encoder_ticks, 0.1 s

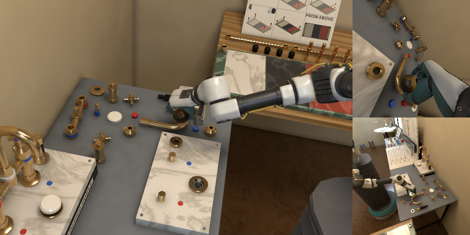R joints -20 53 88 11 -46 41, 336 -620 75, -13 -32 -94, 91 -41 1, 32, tips 15 13 124, 15 77 125, 6 45 63, -10 43 56, -22 42 51. Torso joints 453. Base. Camera 504 299 938, -12 -72 -69, -99 9 8
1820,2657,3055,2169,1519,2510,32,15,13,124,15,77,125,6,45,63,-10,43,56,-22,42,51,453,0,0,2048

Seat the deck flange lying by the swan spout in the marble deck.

1796,2624,3081,2064,1486,2513,17,15,26,123,16,65,124,6,45,63,-10,43,56,-22,42,51,453,0,0,2048
